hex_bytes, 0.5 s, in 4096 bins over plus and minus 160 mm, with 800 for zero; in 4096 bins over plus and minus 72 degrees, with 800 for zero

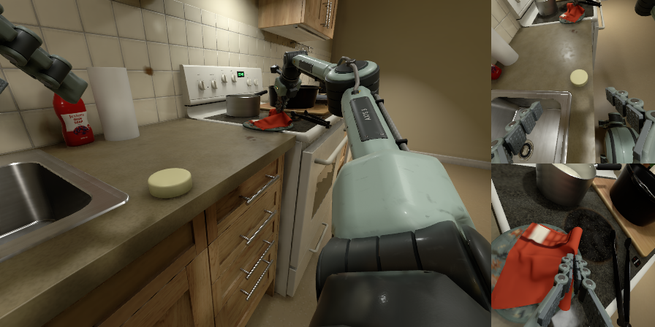R 146 132 914, -5 72 69, 93 -23 30, 2. L -218 18 232, 23 71 66, 94 0 -33, 116. Camera 1119, 0 39 92, 100 0 0

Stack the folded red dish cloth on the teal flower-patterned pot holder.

6CA8FD955800800800BF2800801800800800800000
